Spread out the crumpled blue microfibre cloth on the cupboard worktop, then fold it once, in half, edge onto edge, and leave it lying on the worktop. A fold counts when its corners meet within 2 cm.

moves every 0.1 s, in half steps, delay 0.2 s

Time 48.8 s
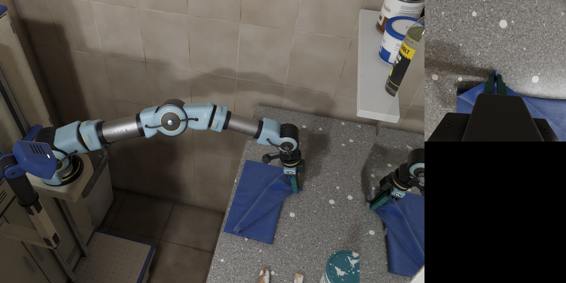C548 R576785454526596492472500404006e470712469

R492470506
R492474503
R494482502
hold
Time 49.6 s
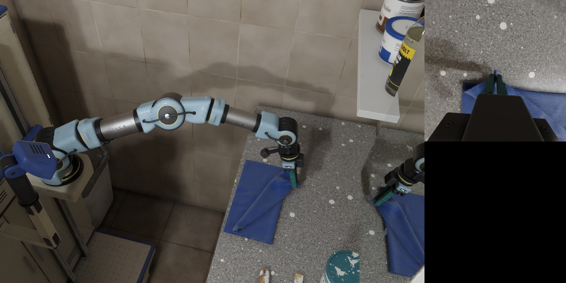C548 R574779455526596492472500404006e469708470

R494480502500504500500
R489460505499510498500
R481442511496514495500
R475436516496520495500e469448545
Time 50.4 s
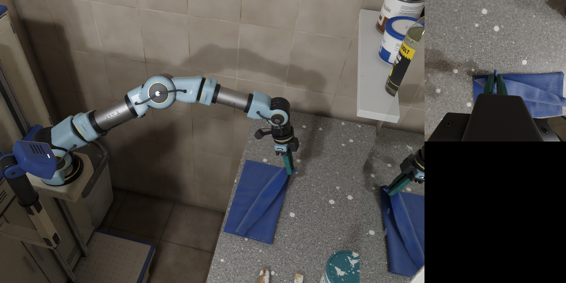C548 R566762461529594482452498412006e459692484

R449486532492530493500
R452494533495530494500
R452504533494530495500
R453514530492530493500
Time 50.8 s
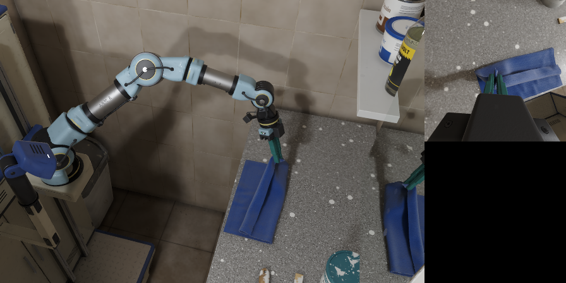C548 R556759468529591472433498426006e449685498

R454530532492530493500
R459538528494526495500
R465544523495520496500
R473546517496518495500
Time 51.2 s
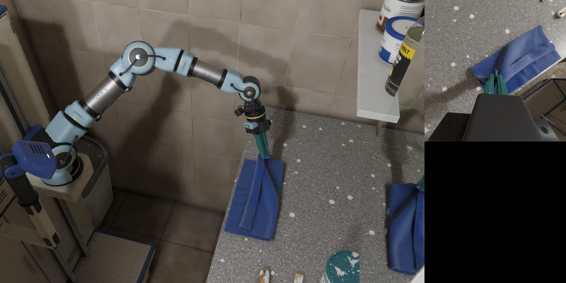C548 R546765475526588461419499442006e443688511

R479550513498514497500
R483550510499510498500
R488540507499506498500
R494528505
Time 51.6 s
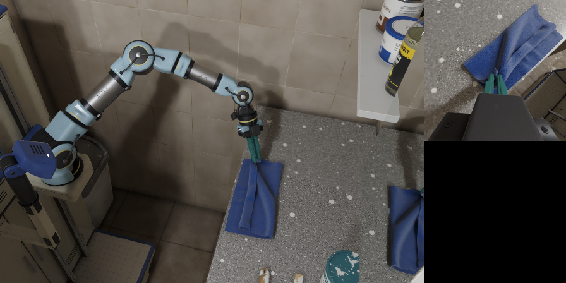C548 R541776478524587457413500451006e441694518

R497516502500502500500
R497504500
hold
hold
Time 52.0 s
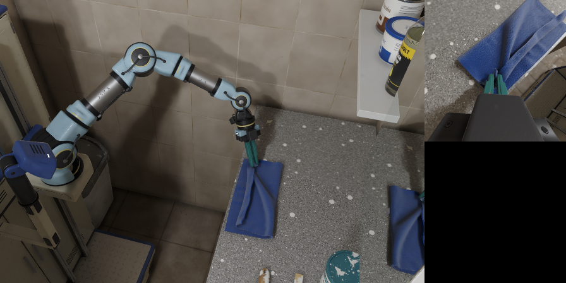C548 R540781479524587456412500453006e441696519

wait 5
R506488491500494500500
R516478481501488502500
R521470472502482503500
R526468468505478504500e513474461
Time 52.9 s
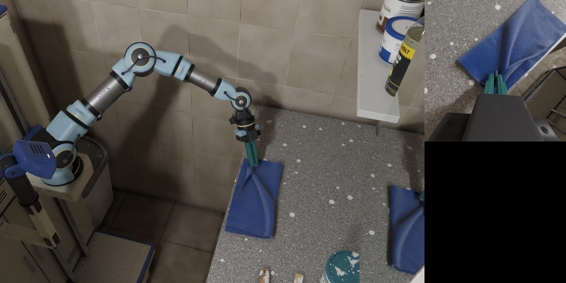C548 R541779478525587457414500450006e442694517

R531468467505474504500
R533474471504474505500
R537478470504472505500
R539484472505472504500
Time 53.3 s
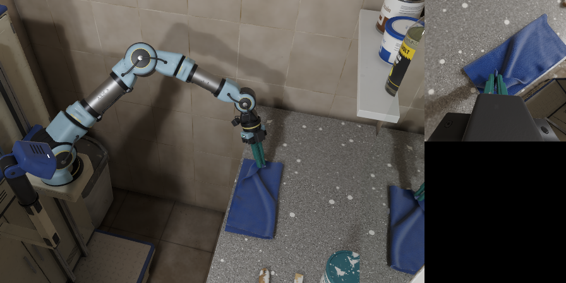C548 R548773471529589464424499435006e445689507

R538488474505472504500
R538492477504472505500
R539498479504474505500
R539506482505474504500
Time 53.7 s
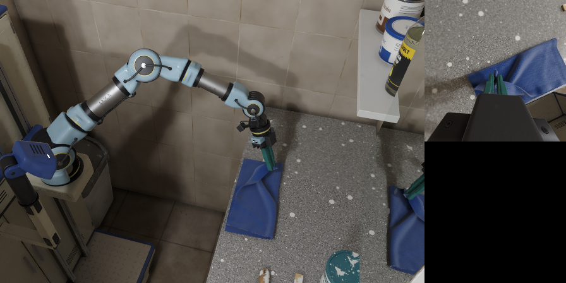C548 R556770465532591473439498421006e452687495

R540512483505474504500
R541516488504476502500
R540522490504478502500
R536526491504482502500
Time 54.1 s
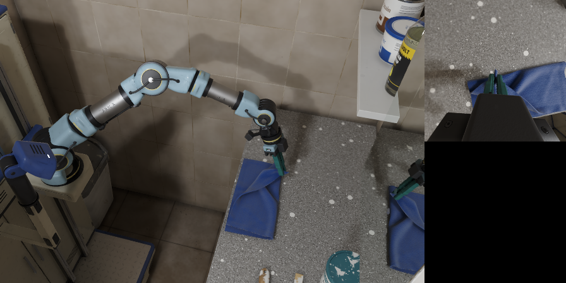C548 R565772462533593482456498410006e459692484

R534530492502484503500
R534532495502486503500
R529530496503488500500
R520520497502492499500
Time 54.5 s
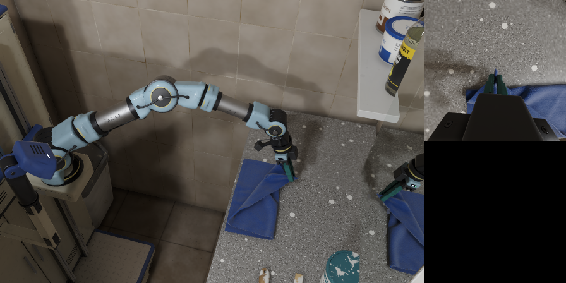C548 R574778460533594488468499405006e466703476

R510508497
R502502499500498500500
R498498501
R498498501
